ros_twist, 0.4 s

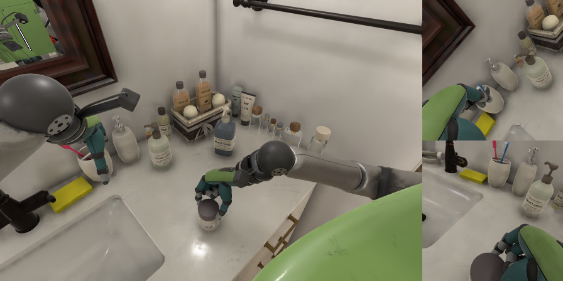R 366 72 71, -23 35 -91, 84 54 0, 29, tips 15 16 124, 15 77 125, 6 44 70, -10 40 62, -21 39 56. L 451 275 239, 0 0 -100, -100 -7 0, 96, tips 15 12 123, 21 -106 124, 4 -106 125, -13 -107 122, -28 -104 102. Camera 69 155 571, 72 -22 -66, -31 -95 -2

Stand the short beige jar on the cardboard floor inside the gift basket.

right_twist: {linear: {x: 0.002, y: 0.000, z: 0.002}, angular: {x: 0.00, y: 0.00, z: 0.00}}
right_gripper: {position: 0.015}
right_thumb: {thumb_x: 0.000, thumb_y: 0.000, thumb_z: 0.000}
right_index: {index_x: 0.000, index_y: 0.000, index_z: 0.000}
right_middle: {middle_x: 0.000, middle_y: 0.000, middle_z: -0.007}
right_ring: {ring_x: 0.000, ring_y: 0.000, ring_z: -0.004}
right_little: {little_x: -0.002, little_y: 0.000, little_z: -0.004}
left_twist: {linear: {x: 0.000, y: 0.000, z: 0.000}, angular: {x: 0.00, y: 0.00, z: 0.00}}
left_gripper: {position: 0.096}
left_thumb: {thumb_x: 0.000, thumb_y: 0.000, thumb_z: 0.000}
left_index: {index_x: 0.000, index_y: 0.000, index_z: 0.000}
left_middle: {middle_x: 0.000, middle_y: 0.000, middle_z: 0.000}
left_ring: {ring_x: 0.000, ring_y: 0.000, ring_z: 0.000}
left_little: {little_x: 0.000, little_y: 0.000, little_z: 0.000}
